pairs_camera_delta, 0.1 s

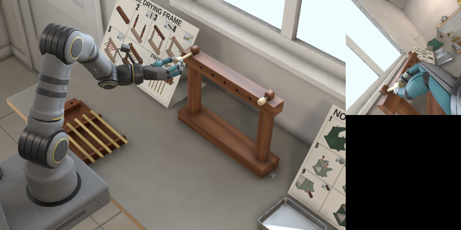R 16 -163 1673, 73 -47 50, 68 48 -55, 10, tips 14 24 105, 18 48 105, 4 46 105. Base. Camera 1280, -2 -74 -67

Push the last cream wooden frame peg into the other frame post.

position x=+2 y=-1 z=+2 grip=-10 thumb thumb_x=+1 thumb_y=+14 thumb_z=-4 index index_x=-1 index_y=-10 index_z=-3 middle middle_x=+0 middle_y=-3 middle_z=-1 | base forward=+0 left=+0 turn_left=+0.0
